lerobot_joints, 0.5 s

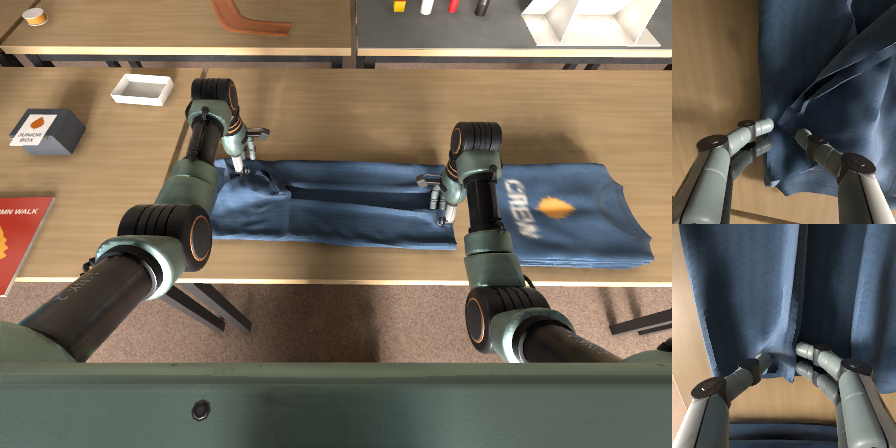R joints 24 3 81 3 -107 0, 530 -257 808, -5 0 -100, 100 0 -5, 26, tips 0 -23 146, 12 21 147, -12 21 147. L joints 46 0 47 0 -84 -2, 678 237 827, 16 0 -99, -99 3 -16, 24, tips 0 22 146, 12 -20 147, -12 -20 147. Torso joints 726. Base. Head 0 60. Camera 121 0 1470, 49 0 -87, 0 -100 0
{"right_j1.pos": 23.5, "right_j2.pos": 2.7, "right_j3.pos": 80.9, "right_j4.pos": 2.5, "right_j5.pos": -107.0, "right_j6.pos": -0.4, "right_grip.pos": 21, "right_thumb_x.pos": 0.0, "right_thumb_y.pos": -22.5, "right_thumb_z.pos": 145.7, "right_index_x.pos": 11.5, "right_index_y.pos": 20.5, "right_index_z.pos": 146.8, "right_middle_x.pos": -11.5, "right_middle_y.pos": 20.5, "right_middle_z.pos": 146.8, "left_j1.pos": 45.9, "left_j2.pos": -0.2, "left_j3.pos": 47.0, "left_j4.pos": -0.4, "left_j5.pos": -83.8, "left_j6.pos": -1.6, "left_grip.pos": 19, "left_thumb_x.pos": 0.0, "left_thumb_y.pos": 21.5, "left_thumb_z.pos": 145.6, "left_index_x.pos": 11.5, "left_index_y.pos": -19.5, "left_index_z.pos": 146.8, "left_middle_x.pos": -11.5, "left_middle_y.pos": -19.8, "left_middle_z.pos": 146.6, "t1.pos": 726.2, "forward.pos": 0.0, "left.pos": 0.0, "turn_left.pos": 0.0, "pan.pos": 0.0, "tilt.pos": 60.2}

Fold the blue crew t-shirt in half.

{"right_j1.pos": 23.7, "right_j2.pos": 2.8, "right_j3.pos": 82.9, "right_j4.pos": 2.7, "right_j5.pos": -106.2, "right_j6.pos": -0.4, "right_grip.pos": 34, "right_thumb_x.pos": 0.0, "right_thumb_y.pos": -32.1, "right_thumb_z.pos": 145.7, "right_index_x.pos": 11.5, "right_index_y.pos": 30.8, "right_index_z.pos": 146.8, "right_middle_x.pos": -11.5, "right_middle_y.pos": 30.8, "right_middle_z.pos": 146.8, "left_j1.pos": 46.0, "left_j2.pos": -0.3, "left_j3.pos": 49.0, "left_j4.pos": -0.5, "left_j5.pos": -84.1, "left_j6.pos": -1.5, "left_grip.pos": 34, "left_thumb_x.pos": 0.0, "left_thumb_y.pos": 32.1, "left_thumb_z.pos": 145.6, "left_index_x.pos": 11.5, "left_index_y.pos": -31.1, "left_index_z.pos": 146.7, "left_middle_x.pos": -11.5, "left_middle_y.pos": -30.3, "left_middle_z.pos": 146.7, "t1.pos": 726.2, "forward.pos": 0.0, "left.pos": 0.0, "turn_left.pos": 0.0, "pan.pos": 0.0, "tilt.pos": 60.1}
